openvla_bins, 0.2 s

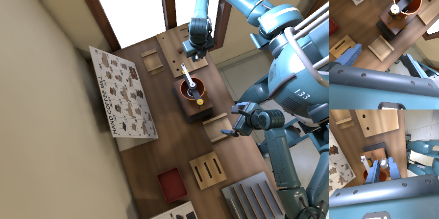R 135 -215 1108, 9 30 95, 93 -37 3, 24. L 256 35 1022, -34 1 94, 55 -81 21, 110. Base. Camera 1241, -9 -30 -95

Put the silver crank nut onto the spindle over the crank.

123 150 118 128 128 128 42 128 128 128 128 128 128 255 128 128 128
